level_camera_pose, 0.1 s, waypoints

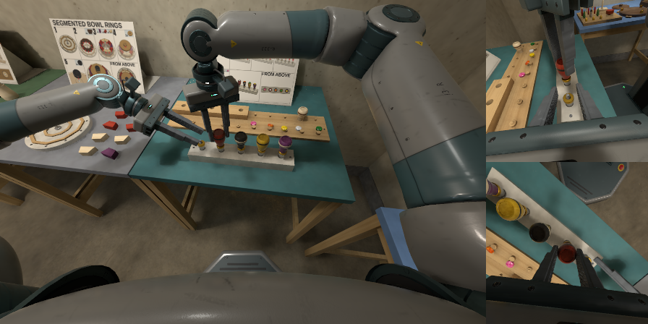R -77 365 379, 0 100 1, -92 0 -40, 40. L -151 379 388, 84 53 -11, -13 0 -99, 42. Base. Camera 471, 0 80 60, 100 0 0
R481591345500600501408500460040 L462595347584553489487500401042 B500500500

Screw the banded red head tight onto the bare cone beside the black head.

R481593345501600500426500567000
